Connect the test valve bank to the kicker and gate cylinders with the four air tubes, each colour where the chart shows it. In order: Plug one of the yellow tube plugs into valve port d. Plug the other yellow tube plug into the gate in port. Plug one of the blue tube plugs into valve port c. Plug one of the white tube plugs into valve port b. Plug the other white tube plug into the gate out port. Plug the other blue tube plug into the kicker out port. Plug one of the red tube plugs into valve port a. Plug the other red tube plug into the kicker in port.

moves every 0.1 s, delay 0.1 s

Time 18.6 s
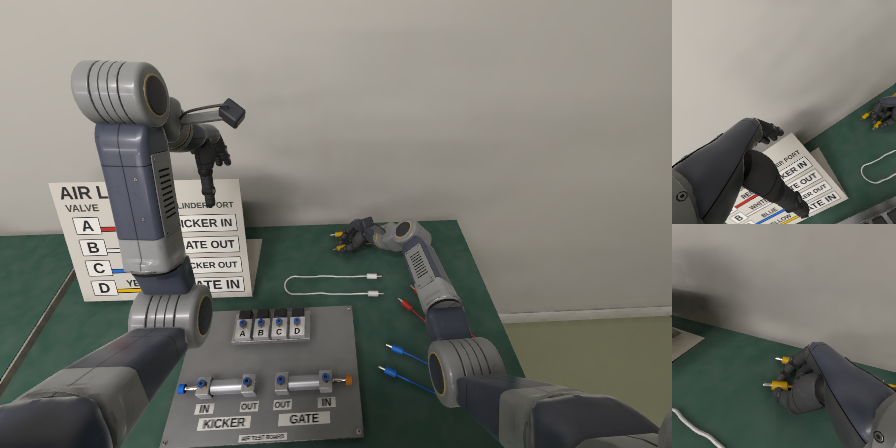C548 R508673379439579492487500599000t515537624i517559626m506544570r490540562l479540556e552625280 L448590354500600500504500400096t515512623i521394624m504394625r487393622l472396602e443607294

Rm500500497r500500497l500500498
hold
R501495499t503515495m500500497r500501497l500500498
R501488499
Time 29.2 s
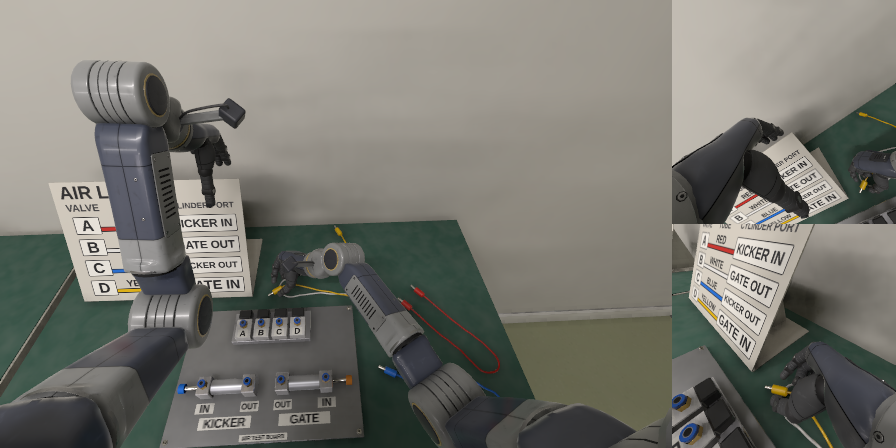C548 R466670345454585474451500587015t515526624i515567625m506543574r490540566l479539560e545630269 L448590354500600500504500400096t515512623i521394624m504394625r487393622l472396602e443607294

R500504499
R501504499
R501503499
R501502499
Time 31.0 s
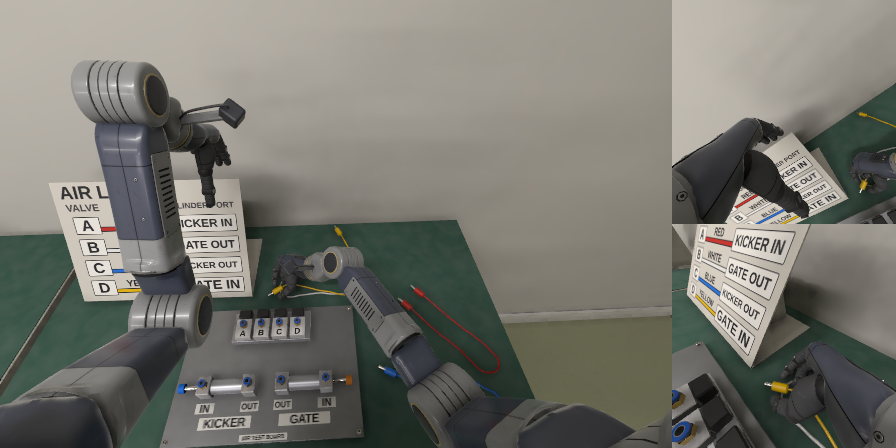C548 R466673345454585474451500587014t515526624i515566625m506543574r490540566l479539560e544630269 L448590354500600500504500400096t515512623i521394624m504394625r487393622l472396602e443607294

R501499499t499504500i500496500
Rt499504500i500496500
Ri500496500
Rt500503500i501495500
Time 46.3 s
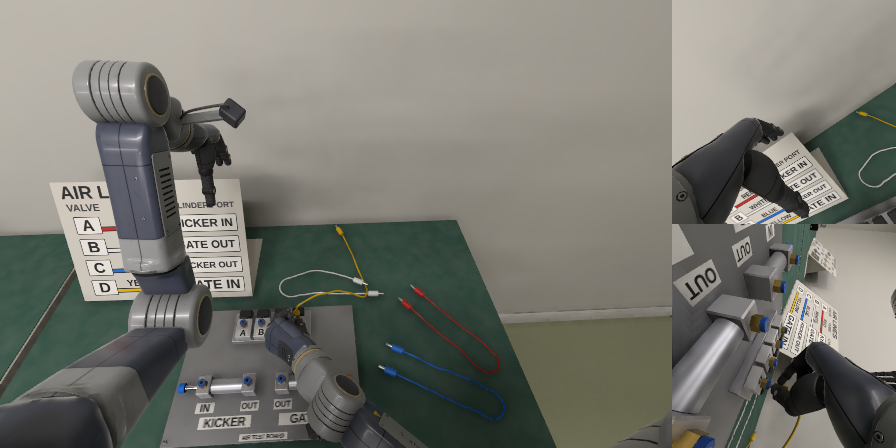C548 R480657316512553584402496517000t522538622i516557625m507545562r490544556l477542550e563636225 L448590354500600500504500400096t515512623i521394624m504394625r487393622l472396602e443607294

R501500500t500496500i500503500
hold
Rt500501500
Rt500501500m500500501r500500501l501500501
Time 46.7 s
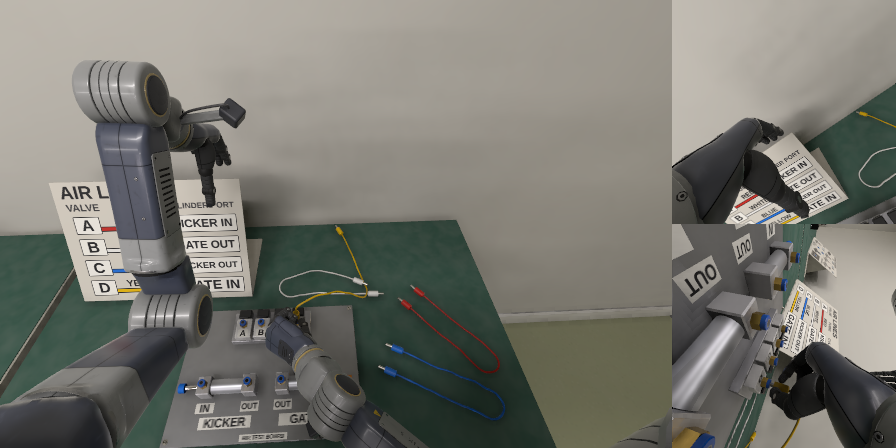C548 R481657317512552584402496517003t522534623i516560625m507545562r490544556l477542550e562636224 L448590354500600500504500400096t515512623i521394624m504394625r487393622l472396602e443607294

Rt497499501i499502500m500500504r500499502l501499504
Rt495496501i499503500m500499504r500498503l501499503
R500496500499500500500t495496501m500499508r500498506l501498505
R500491502498501500500i500502501m499500505r500499503l500500503
R501487503497501499500t498498501m499500503r500500502l500500503
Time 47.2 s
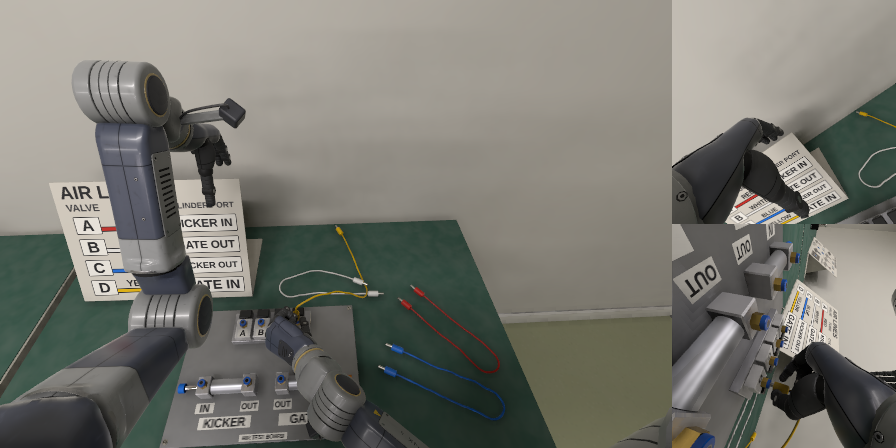C548 R480656317512553584402496517007t517531624i515563625m507543569r490541561l478540555e562636226 L448590354500600500504500400096t515512623i521394624m504394625r487393622l472396602e443607294

R501486501496501498500m500500502r500500502l500500502
R500487500496500498500m500500502
R500489500497500499500m500500502r500500502l500500501
R500494499498500499500m500500502r500500502l500500501
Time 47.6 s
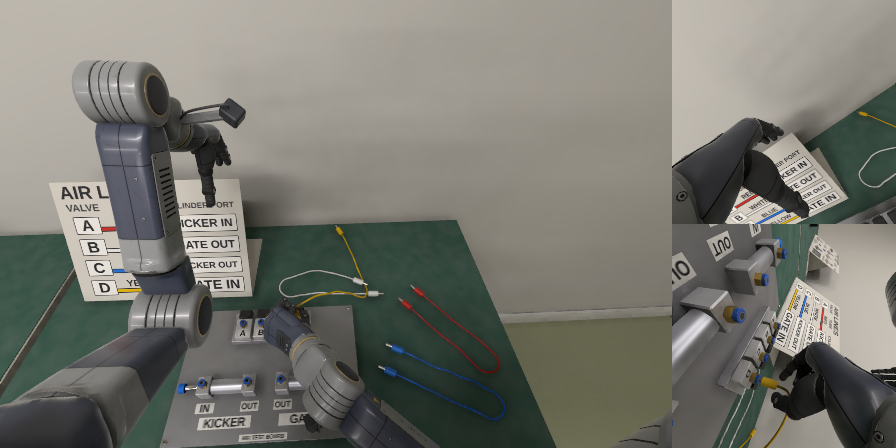C548 R481651318514557581402499518010t515529624i515565626m506543572r490541563l478540558e561637230 L448590354500600500504500400096t515512623i521394624m504394625r487393622l472396602e443607294

R500497499m500500502
hold
Rr500499501l501499501
Rr500499501
hold
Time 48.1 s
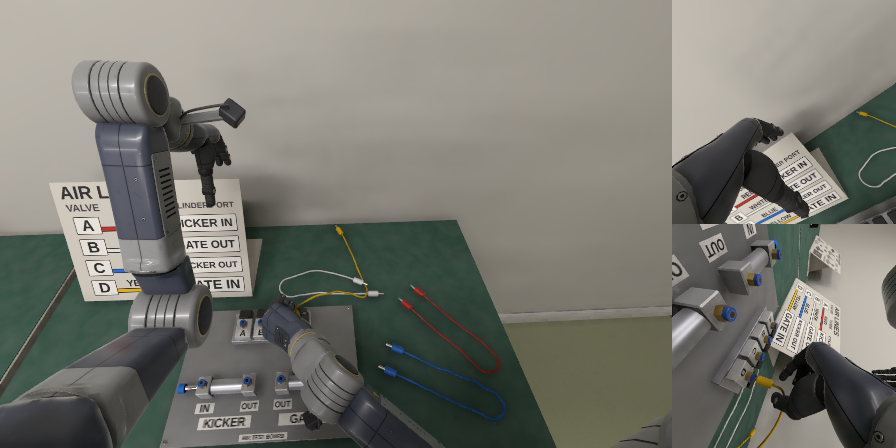C548 R481650318515558580402500518010t515529624i515564626m506543574r490540566l479539560e560637231 L448590354500600500504500400096t515512623i521394624m504394625r487393622l472396602e443607294

hold
R501500499
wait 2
Rt500501500i500498500
R500500499t499505500i500494500
R500501498i500494500
R500501498t500505500i501494500
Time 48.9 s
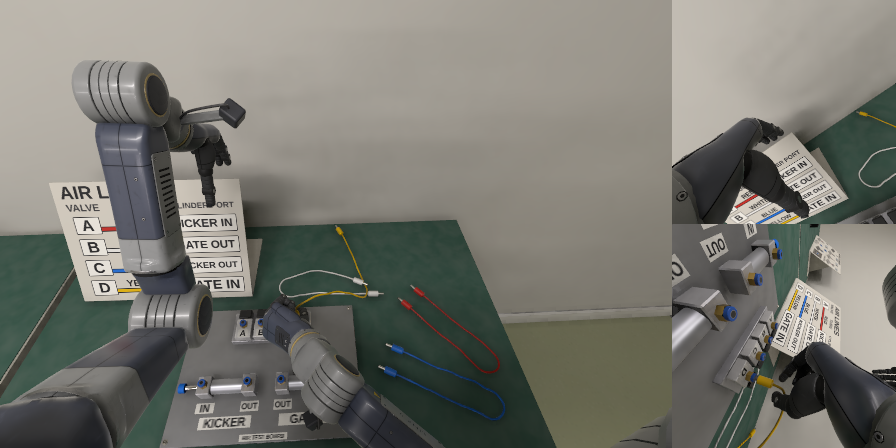C548 R481650318515558580402500518004t515533625i515560626m506543574r490540566l479539560e560637231 L448590354500600500504500400096t515512623i521394624m504394625r487393622l472396602e443607294

Ri500497500
R501501499t501506498i501493498
R501502499t500503500i500499500
Rt500504499i501495499
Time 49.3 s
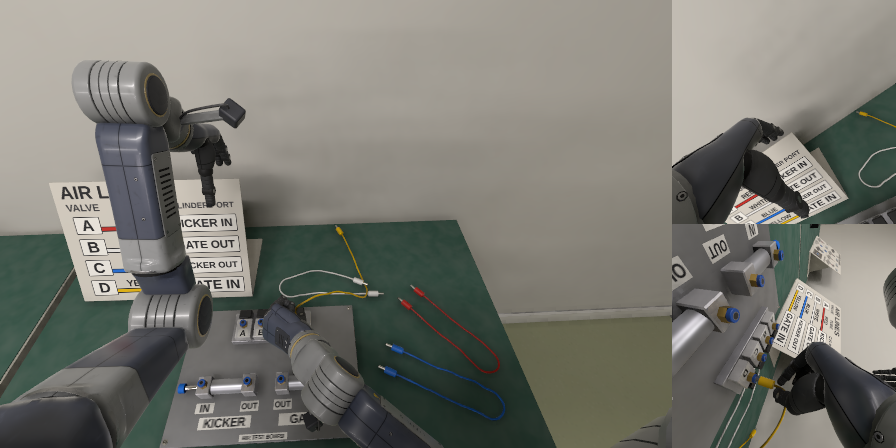C548 R481651317515558580402500518000t515538624i516555625m506543574r490540566l479539560e561637230 L448590354500600500504500400096t515512623i521394624m504394625r487393622l472396602e443607294

R500502499t501507498i502491497m500500497r500500497l500500498
R500502499t501507498l501500497
R500503499t501505499i501494498m500500497r500500497
R501504499t500503499i500496499m500500497r500500497l501500497
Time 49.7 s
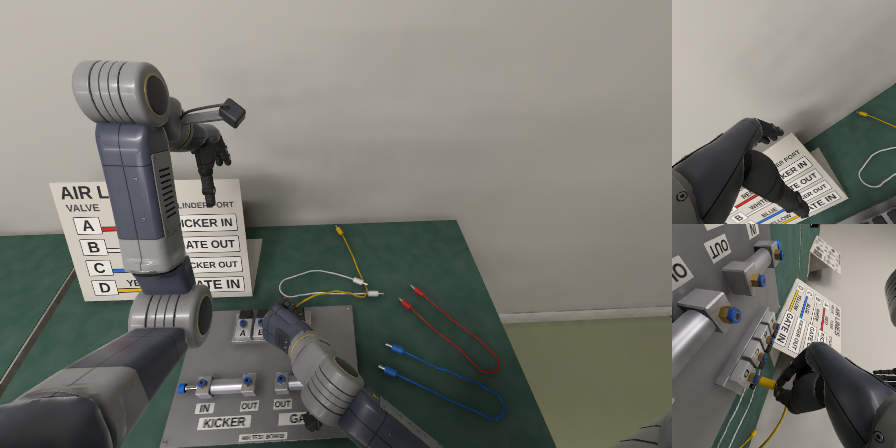C548 R480652318515558580402500518000t515538624i517554625m506544571r490540563l479539557e561637230 L448590354500600500504500400096t515512623i521394624m504394625r487393622l472396602e443607294

R501504499t500502499i500497499m500500497
R501505499r500501499l500501499
R501505499t501501500i500498500m500500501
R501505499r500501501l500500501
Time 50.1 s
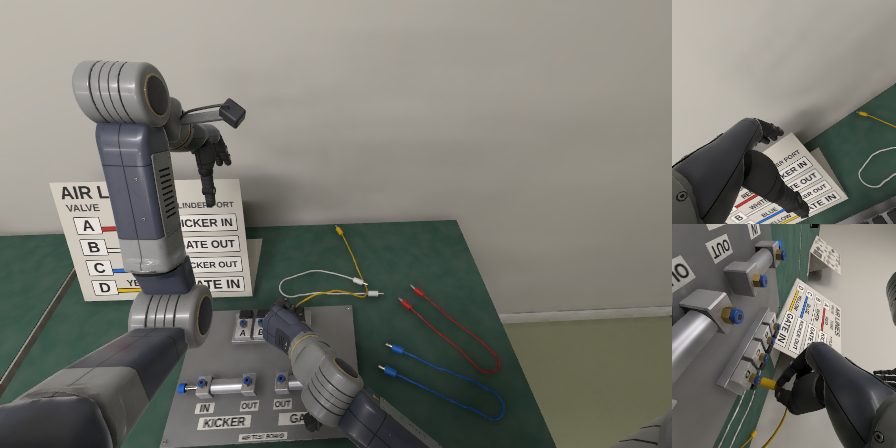C548 R480652318515558580402499518000t513538624i516554625m506544568r490541561l479540555e561637230 L448590354500600500504500400096t515512623i521394624m504394625r487393622l472396602e443607294

R501506499i500499500m500500502r500500502l500500502
Rm500500502
R502507500t501500500m500500502r500499502l500500502
R502508500m500500502
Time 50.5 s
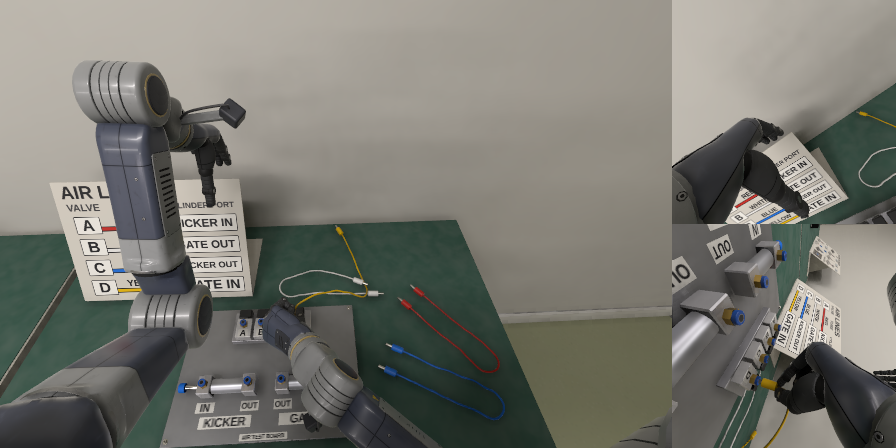C548 R480653318514558580402499518000t513538624i516554626m506543571r490541563l479540557e561637230 L448590354500600500504500400096t515512623i521394624m504394625r487393622l472396602e443607295

R502508499r500500502
R502509499t502501500m500500501l500500501
Rm500500501
R503509500
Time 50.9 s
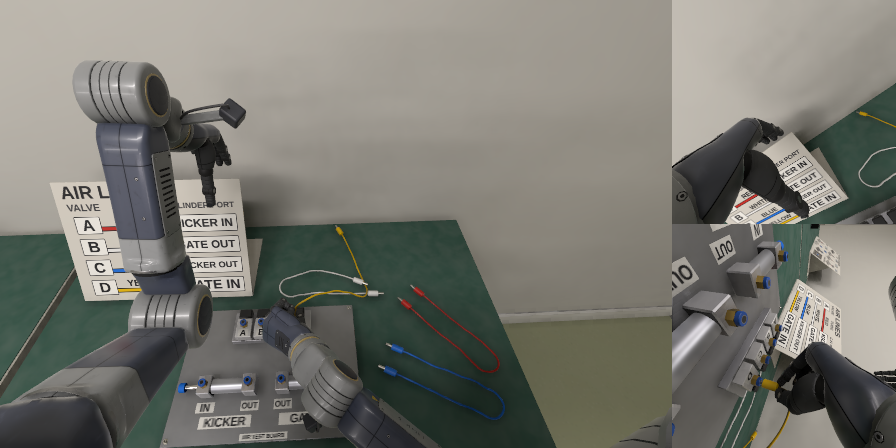C548 R480653318514557581402499518000t513537624i516555626m506543573r490541565l479540559e561637230 L448590354500600500504500400096t515512623i521394624m504394625r487393622l472396602e443607295

R503510500
R503510500498501499500
R503511500
R503511500
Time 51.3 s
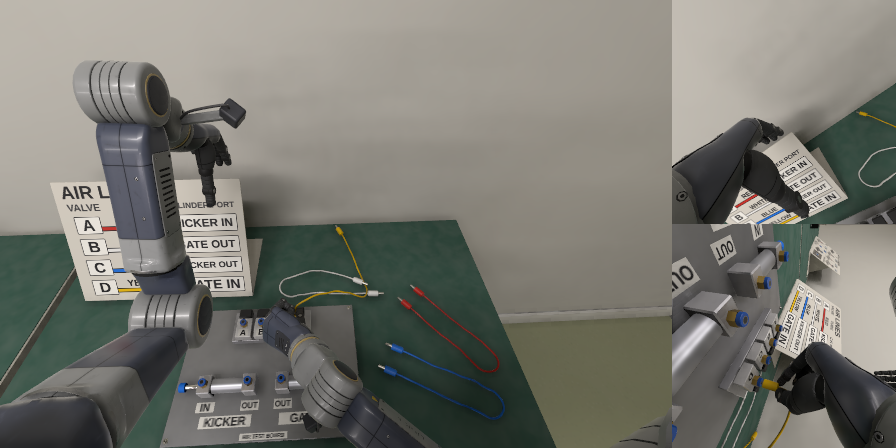C548 R480654318514558580402499518000t512537624i516555626m506543573r490541565l479540559e561637230 L448590354500600500504500400096t515512623i521394624m504394625r487393622l472396602e443607295

R503509500
R503510500
R503511500
R503510500
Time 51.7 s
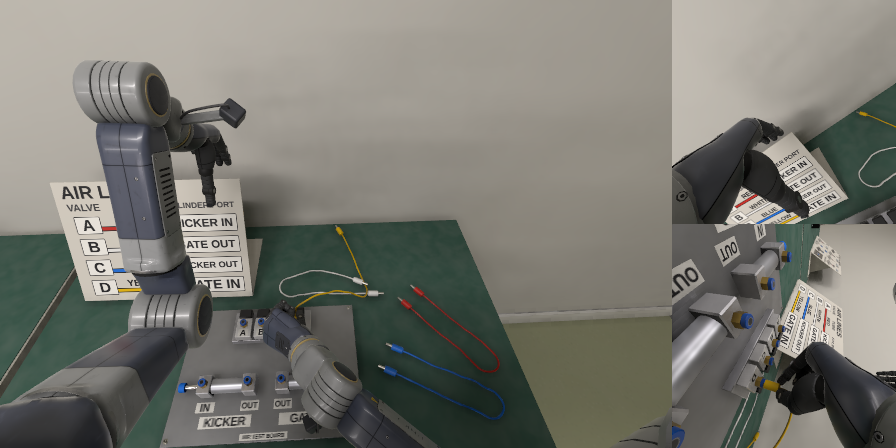C548 R480655318514558580402499518000t509537624i516557627m506543573r490541565l479540559e561637230 L448590354500600500504500400096t515512623i521394624m504394625r487393622l472396602e443607295

R503509501
R503509501
R503509501
R503510501
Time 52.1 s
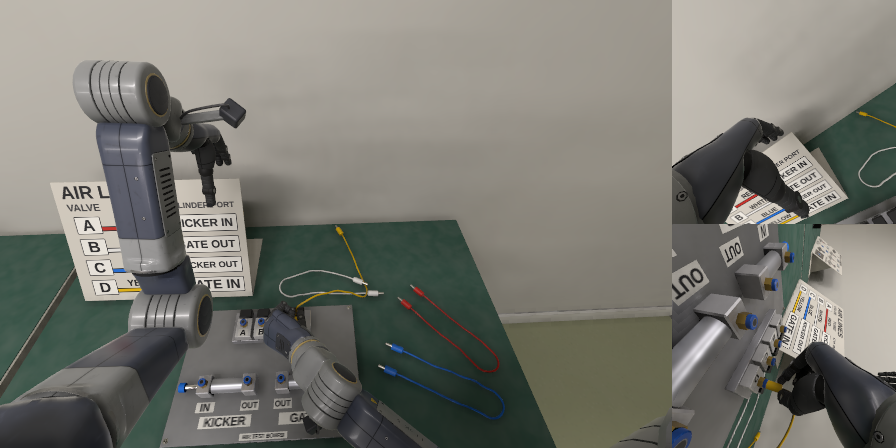C548 R480656318514558580402499518000t507537624i516557627m506543573r490541565l479540559e561637230 L448590355500600500504500400096t515512623i521394624m504394625r487393622l472396602e443607295

R503510501
R503511501
R503511501
R503511501
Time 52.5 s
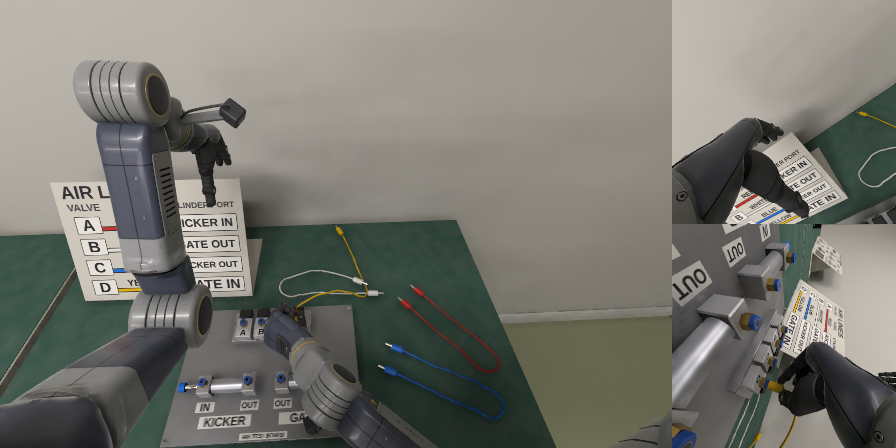C548 R480657318514557581402499518000t505536623i516557627m506543573r490541565l479540559e561637229 L448590355500600500504500400096t515512623i521394624m504394625r487393622l472396602e443607295

R503511501
R500500500500500500500
hold
hold
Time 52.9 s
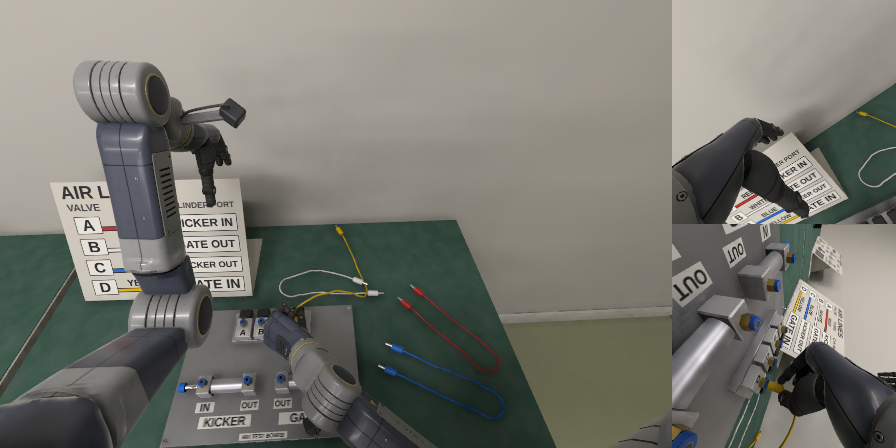C548 R480656317514557581402499518000t507534624i516556626m506543573r490541565l479540559e561637229 L448591354500600500504500400096t515512623i521394624m504394625r487393622l472396602e443607295

hold
hold
hold
R500500499500500500500
hold
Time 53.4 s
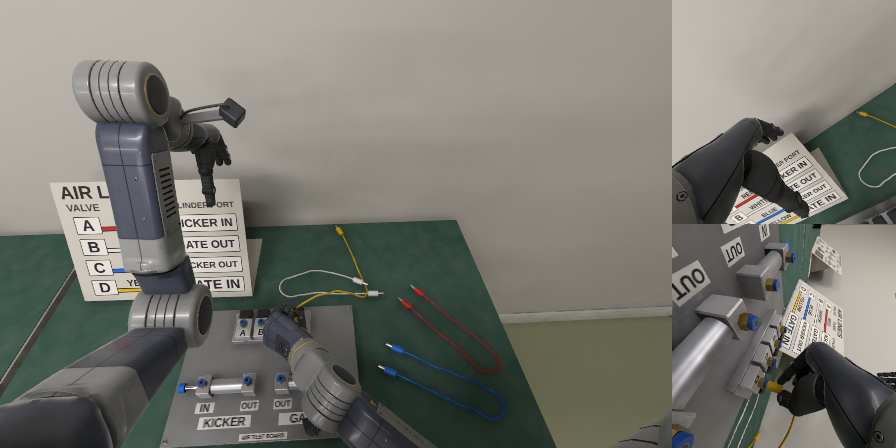C548 R480656317514557581402499518001t507534624i516556626m506543573r490541565l479540559e561637229 L448590354500600500504500400096t515512623i521394624m504394625r487393622l472396602e443607295

hold
hold
Rt506504500
Rt503502500i500498500
Rt500499500i500501500
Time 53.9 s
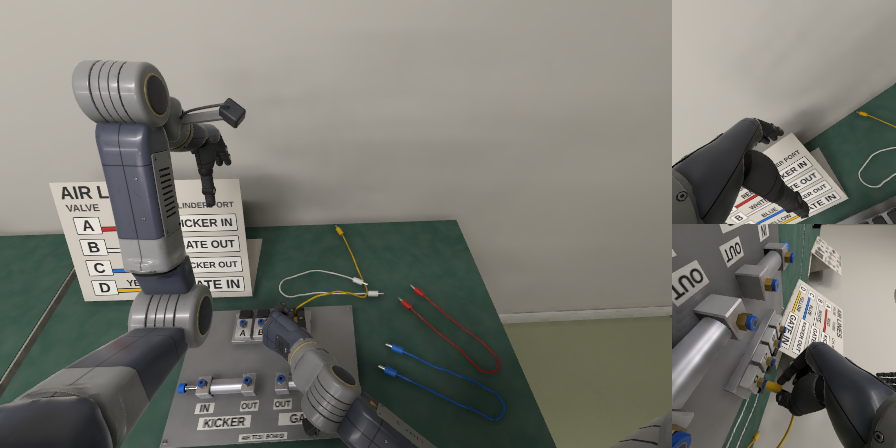C548 R480656317514557581402499518001t508534625i516556627m506543573r490541565l479540559e561637229 L448590354500600500504500400096t515512623i521394624m504394625r487393622l472396602e443607294

Rt500498500i500502500
R501501500t501497500i500504500
Rt501496500i499506500
Rt504494500i499512499
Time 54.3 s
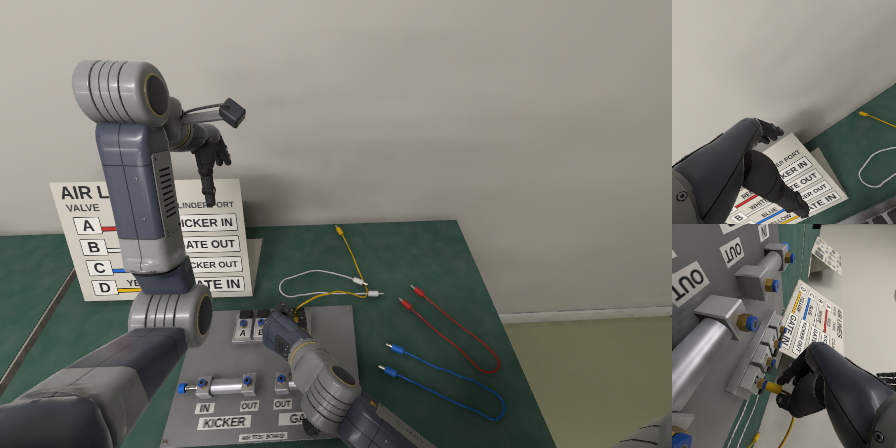C548 R480656317514557581402499518005t508530624i516556627m506543573r490541565l479540559e561637229 L448590354500600500504500400096t515512623i521394624m504394625r487393622l472396602e443607294

Rt505496500i498514499m500500501r500500501
Rt505501500i499508498l500500501
Rt504503500i500500499
Ri500496500
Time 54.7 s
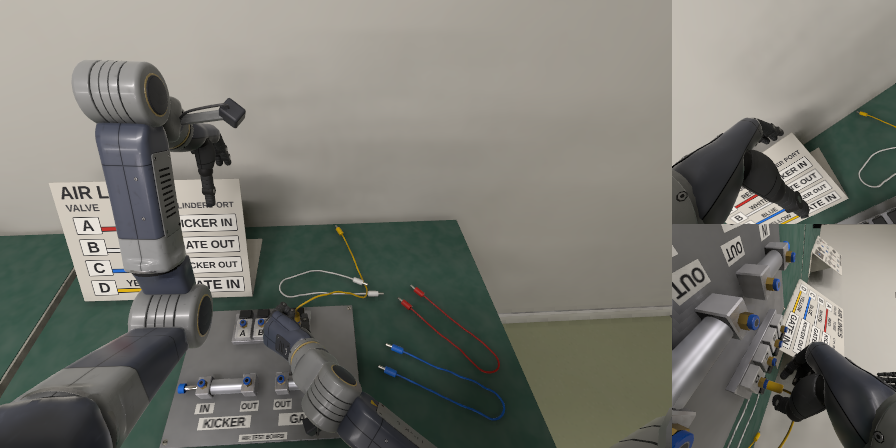C548 R480656317514557581402499518012t513529624i515567626m506544574r490541566l479540559e561637228 L448590354500600500504500400096t515512623i521394624m504394625r487393622l472396602e443607294

hold
Ri500498500
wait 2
R501503499t501505500i501494500
R502506500
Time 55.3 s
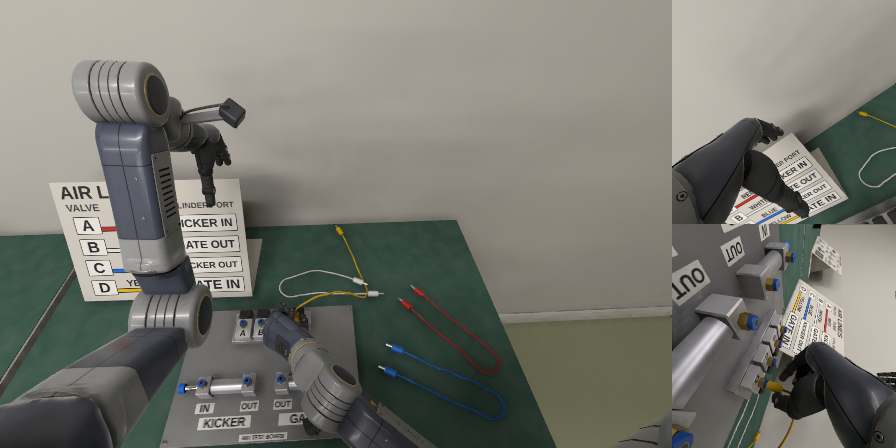C548 R480656317514557581402499518008t515530624i515563626m506543574r490541566l479540560e561637228 L448590354500600500504500400096t515512623i521394624m504394625r487393622l472396602e443607294

R503505500t501505500i501494500
Rt500499500i501494500
Rt500506498i501492497
Rt501512496i502486495m500500497r500500497l500500498
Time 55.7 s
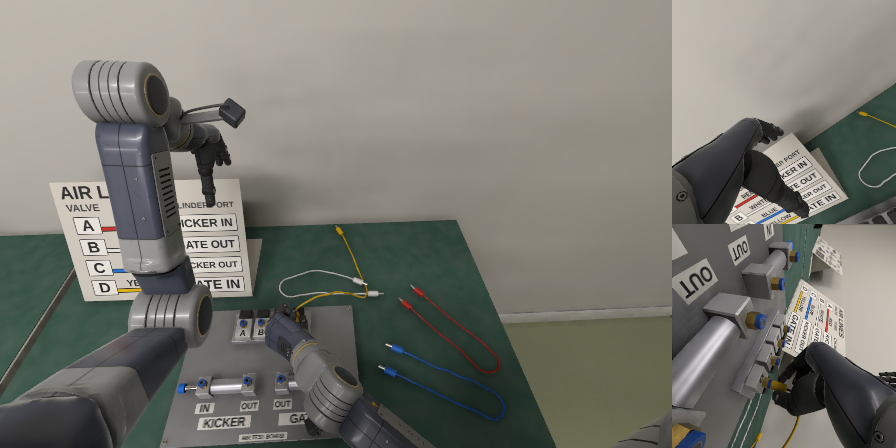C548 R481658317514557581402499518003t515533625i516559627m506543574r490541566l479540560e562637228 L448590354500600500504500400096t515512623i521394624m504394625r487393622l472396602e443607294

Rt502519493i503482492
Rt502518494i503483493m500500497r500500497l501500497
Ri503482493m500500497r500500497
Rm500500497l501501498
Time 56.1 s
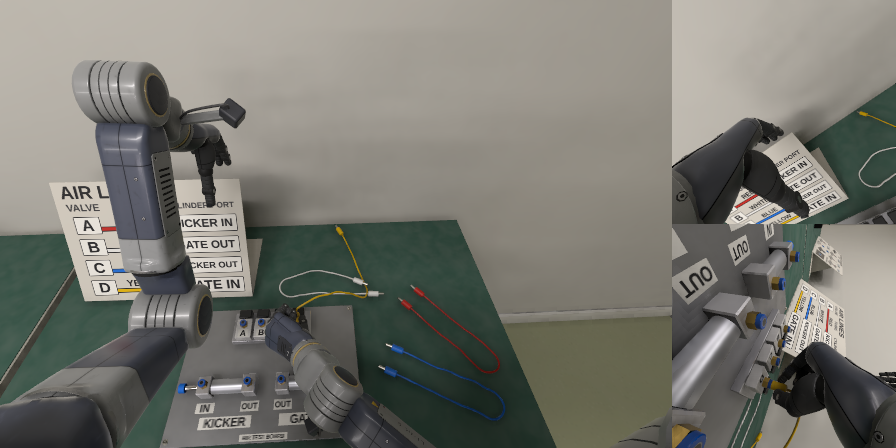C548 R481658317514557581402499518001t515535624i516558626m506544571r490541563l479540557e562637227 L448590354500600500504500400096t515512623i521394624m504394625r487393622l472396602e443607294

Rm500500497r500500497l500500498
hold
Rm500500497r500500497l500500498
R500499499
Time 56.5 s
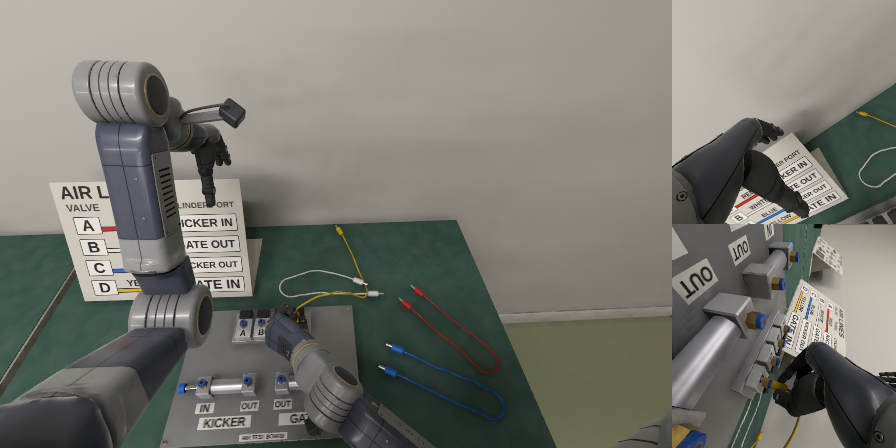C548 R481658317514557581402499518001t515535624i516558626m507544567r490540559l479540554e562637228 L448590354500600500504500400096t515512623i521394624m504394625r487393622l472396602e443607294

Rm500500497r500501497l500501498
R501498500
Rt502514495i503485494m500501498l500501498
R501498499500500500500t501512496i502487495m500501498r499501499
